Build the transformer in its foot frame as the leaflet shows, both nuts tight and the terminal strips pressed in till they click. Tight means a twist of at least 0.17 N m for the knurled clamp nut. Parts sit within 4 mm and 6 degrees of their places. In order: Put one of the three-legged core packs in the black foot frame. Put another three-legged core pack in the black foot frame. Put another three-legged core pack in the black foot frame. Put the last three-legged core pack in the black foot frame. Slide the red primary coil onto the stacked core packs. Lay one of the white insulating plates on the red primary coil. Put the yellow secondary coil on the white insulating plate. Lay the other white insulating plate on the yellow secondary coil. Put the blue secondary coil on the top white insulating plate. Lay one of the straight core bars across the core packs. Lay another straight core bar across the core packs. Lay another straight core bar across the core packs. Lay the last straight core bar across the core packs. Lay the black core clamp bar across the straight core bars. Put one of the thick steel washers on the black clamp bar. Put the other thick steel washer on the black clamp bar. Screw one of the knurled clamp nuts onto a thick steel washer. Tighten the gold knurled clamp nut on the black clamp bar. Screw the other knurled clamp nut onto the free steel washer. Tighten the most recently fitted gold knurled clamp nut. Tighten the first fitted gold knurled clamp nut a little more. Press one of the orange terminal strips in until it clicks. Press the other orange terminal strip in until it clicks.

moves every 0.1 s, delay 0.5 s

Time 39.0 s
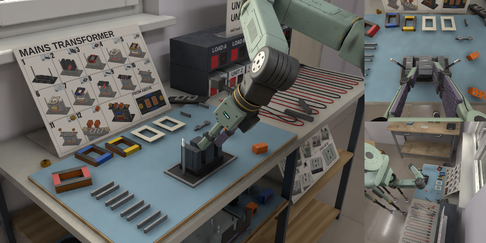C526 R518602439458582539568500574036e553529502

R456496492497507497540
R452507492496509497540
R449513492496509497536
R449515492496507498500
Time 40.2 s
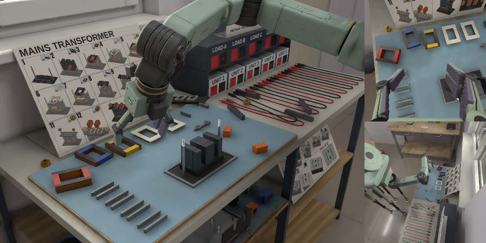C526 R475596432477590536583499555094e540533486

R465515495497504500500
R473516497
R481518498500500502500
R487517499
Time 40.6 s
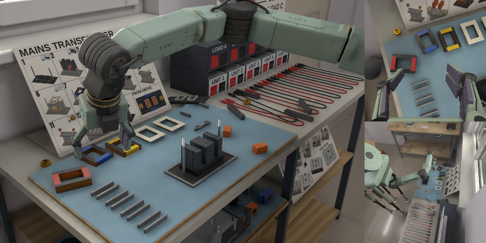C526 R457601430483592534588499548094e532541472

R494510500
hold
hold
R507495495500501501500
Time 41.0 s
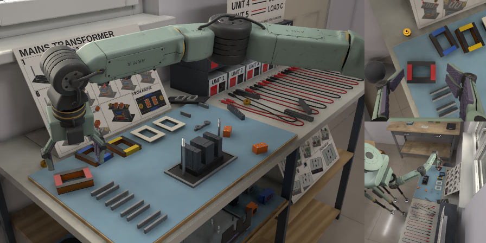C526 R440609427487594531591499541094e527548455

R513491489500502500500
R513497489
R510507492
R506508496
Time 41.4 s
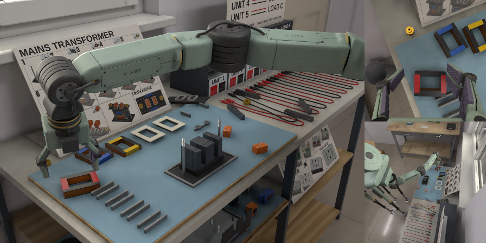C526 R438612427486594531591500542094e526551451

hold
R500500500
R500501500500500500500
hold
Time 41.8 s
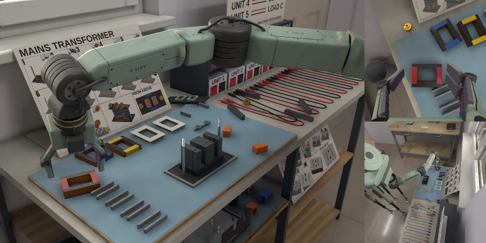C526 R442611423486594531592500540094e526549454

R500500500
hold
R500505500
R500510500
R500512500
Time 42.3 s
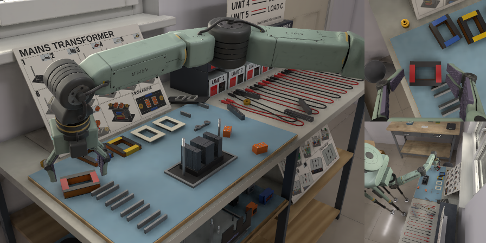C526 R443613423486594531592500540094e526550455

R500510499
hold
R500502500500500500460
R500500500500500500460
R500500500500500500460
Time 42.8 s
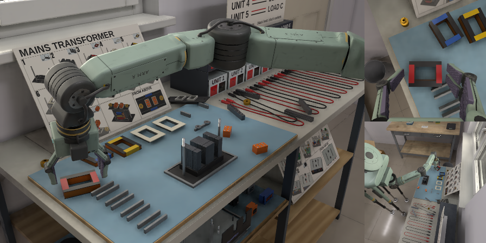C526 R443615423486594531592500540094e526551454

R500500500500500500460
R500500500500500500460
R500500500500500500490
R500500500500500500490
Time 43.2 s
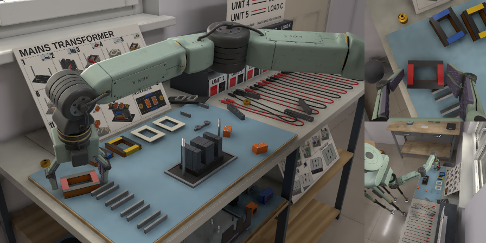C526 R443617422486594531592500540093e526552454

R500500500500500500490
R500499500
R501490501
R504481502500499500500
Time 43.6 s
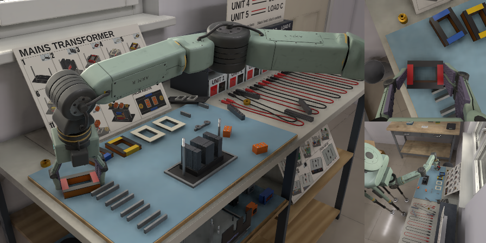C526 R443617423486594531592500540079e526552454

R511480505500493500500
R519485510500486500500
R529488516500479500500
R538488520500473500500
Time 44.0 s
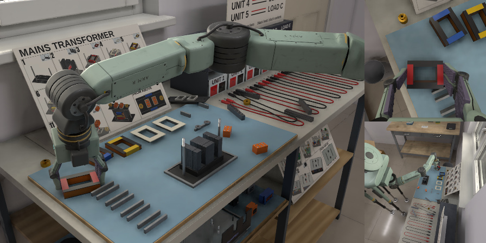C526 R443617423486594531592500540079e526552454

R540488521500471499500
R537487522500471498500e530491554
R536486523500469498500
R536486523500467499500
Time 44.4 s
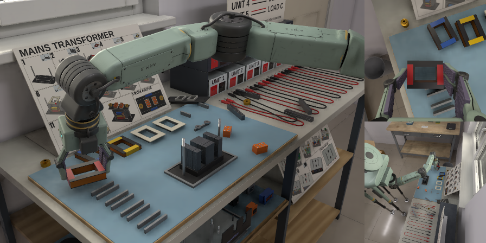C526 R448611425483594530587500549079e528547464

R537485523500466499500
R539483523500466499500
R538483521500466499500
R538484520500465500500
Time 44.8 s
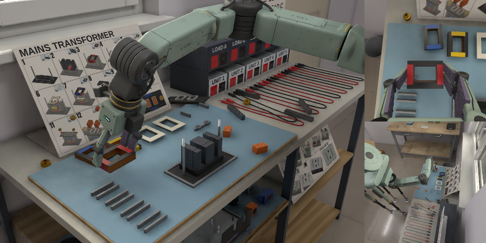C526 R464606433472594521560500580079e540541489

R535487517499465500500
R534489513500465499500
R537493502500467499500
R540497492500469499500
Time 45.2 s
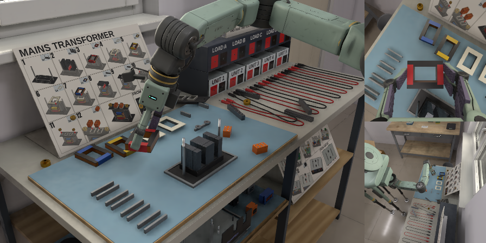C526 R478600442466594507521500598079e558539510

R535503486500472500500
R526508485500476500500
R516513487500485499500
R510515490
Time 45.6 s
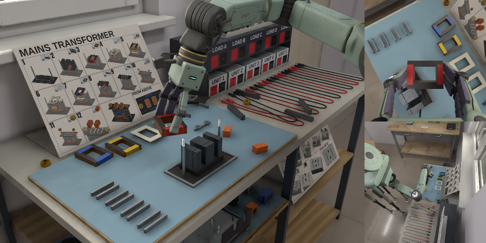C526 R495594451468594488464500593079e578542523

R505510494
Re500506501
hold
hold
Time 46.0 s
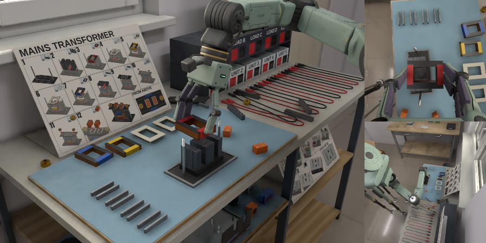C526 R510595446475594476430499572079e585547527

hold
R500500501
R501501502
R501502502
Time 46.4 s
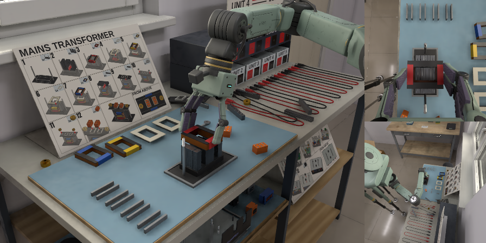C526 R512599443477594475426500568079e585550527

R500502501
R500501501
R501501500
R501502500
R500502500
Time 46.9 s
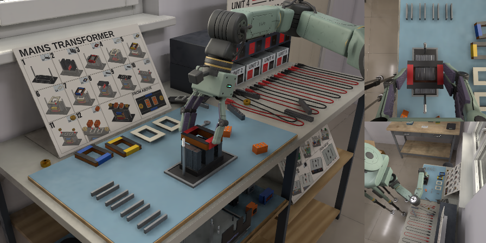C526 R512600443477594475427500568079e585551527

hold
hold
hold
R501507500
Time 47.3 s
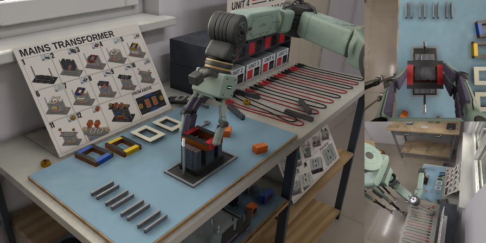C526 R513600444477594475427500568079e585551527

R501515501
R501519500
R501519500
R501517499
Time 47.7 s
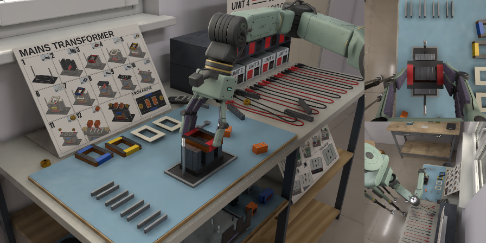C526 R513601444477594475427500568079e585552527

R501512500
R501505500
R501502500500500500514
R501501500500500500509
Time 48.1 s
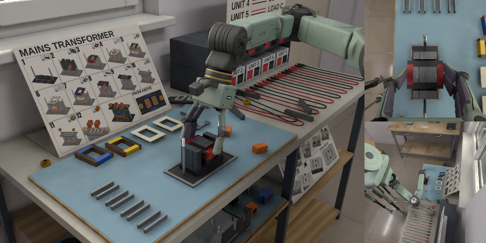C526 R513608444477594475427500568079e586554528

hold
hold
R500498500
R499488500
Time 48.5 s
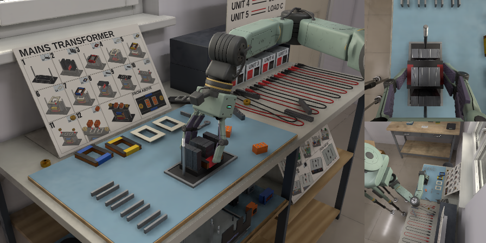C526 R513612444477594475427500568079e586557528

R499477500
R500467500502500498500
R498465503504500497511
R485476517505500495500
